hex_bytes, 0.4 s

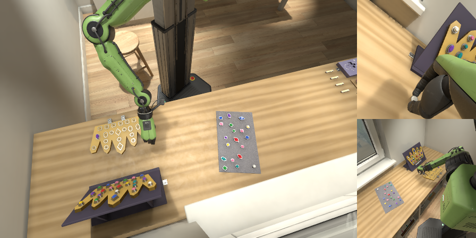R -127 819 267, -6 99 -11, 17 -9 -98, 3, tips 15 35 124, 15 61 125, 7 44 63, -10 42 56. Base. Camera 882, 0 91 42, 100 0 0

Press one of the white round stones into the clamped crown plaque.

3EF78A8588D47F6902FFF800800800800800800800800800800800800800800800
